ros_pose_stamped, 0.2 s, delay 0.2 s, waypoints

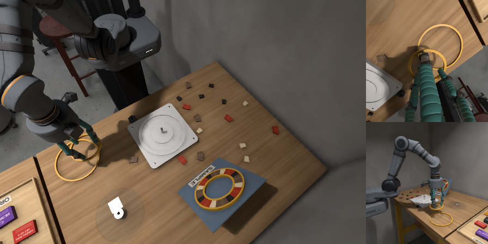R 425 -301 86, 3 -2 -100, 0 -100 2, 68. Base. Camera 785 -159 681, -37 28 -89, 57 82 2
pose: {position: {x: 0.4246, y: -0.3015, z: 0.0861}, orientation: {x: 1.000, y: 0.001, z: 0.017, w: 0.010}}
gripper: {position: 0.0680}
base: {forward: 0.0000, left: 0.0000, turn_left: 0.000}

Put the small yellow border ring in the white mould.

pose: {position: {x: 0.4398, y: -0.2480, z: 0.0871}, orientation: {x: 1.000, y: 0.000, z: 0.000, w: 0.000}}
gripper: {position: 0.0679}
base: {forward: 0.0000, left: -0.0006, turn_left: 0.000}
